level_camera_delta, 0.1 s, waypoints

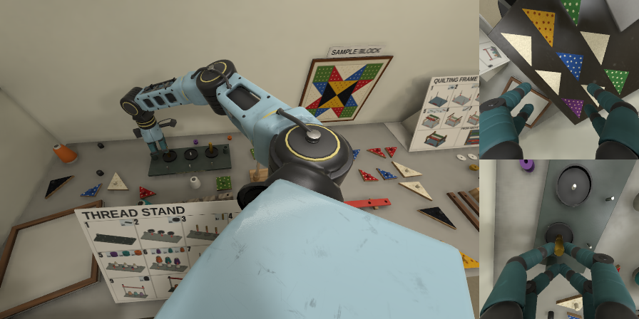R -309 560 483, 0 100 0, 39 0 -92, 7, tips 18 -11 130, 19 12 130, -19 5 130, -19 -4 130. L -480 317 -189, 0 100 0, -55 0 -83, 80, tips 18 48 131, 19 -48 131, -19 -49 131, -19 48 131. Base. Head -64 52. Camera 630, 0 79 61, 100 0 0

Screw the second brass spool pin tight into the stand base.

R500500508500542500493t500525486i500466476m500466473r500535472 L500500500500499500499t500500500i500500500m500500500r500500500 B500500500 E501500
